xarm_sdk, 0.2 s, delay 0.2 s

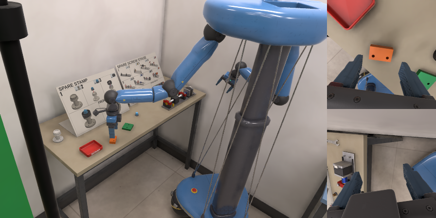R 391 -65 992, 43 20 -88, -52 -74 -42, 84. L 41 732 916, 1 -2 -100, 97 -22 1, 72. Base. Camera -1096 749 1782, 82 -21 -53, -20 -98 8
right.set_servo_cartesian([391.3, -64.8, 992.3, -154.3, -12.1, -41.1])
right.set_gripper_position(757)
left.set_servo_cartesian([40.6, 732.2, 915.9, 179.4, 1.1, 77.0])
left.set_gripper_position(650)
base.move(0.0, 0.0, 0.0)

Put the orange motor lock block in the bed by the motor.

right.set_servo_cartesian([391.7, -65.4, 992.0, -154.4, -12.2, -41.0])
left.set_servo_cartesian([36.2, 737.5, 915.0, 179.6, 0.6, 78.2])
